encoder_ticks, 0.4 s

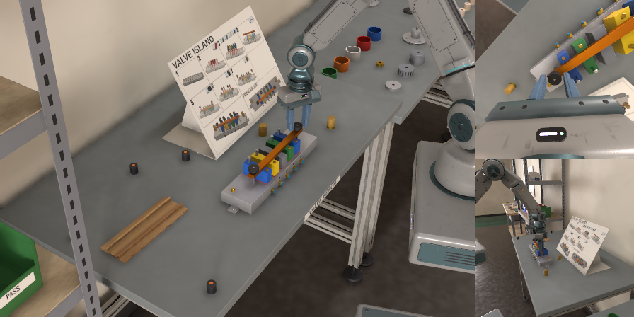R joints 49 43 28 110 -34 36 -128, 487 -224 100, 0 0 -100, 79 62 0, 35. Torso joints 602. Base. Camera 297 1271 1148, 18 -77 -62, -97 -23 0
2610,2532,2369,3299,1665,2456,594,35,602,0,0,2048

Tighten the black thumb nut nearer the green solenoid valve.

2697,2570,2485,3300,1548,2503,197,0,602,0,0,2048
